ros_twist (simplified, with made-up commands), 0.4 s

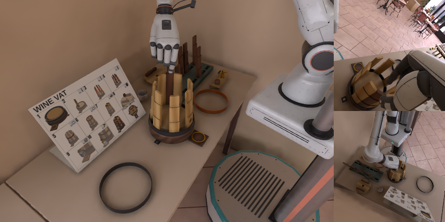R 497 301 1046, 3 0 -100, -75 66 -3, 20, tips 21 38 177, 21 95 178, 9 62 106, -14 57 94, -31 55 85. Camera -69 865 1533, 53 -51 -68, -69 -72 0

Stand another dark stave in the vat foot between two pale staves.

twist: {linear: {x: 0.008, y: -0.021, z: 0.004}, angular: {x: 0.00, y: 0.00, z: -0.13}}
gripper: {position: 0.020}
thumb: {thumb_x: 0.000, thumb_y: 0.000, thumb_z: 0.000}
index: {index_x: 0.000, index_y: 0.000, index_z: 0.000}
middle: {middle_x: 0.000, middle_y: 0.000, middle_z: 0.000}
ring: {ring_x: 0.000, ring_y: 0.000, ring_z: 0.000}
little: {little_x: 0.000, little_y: 0.000, little_z: 0.000}
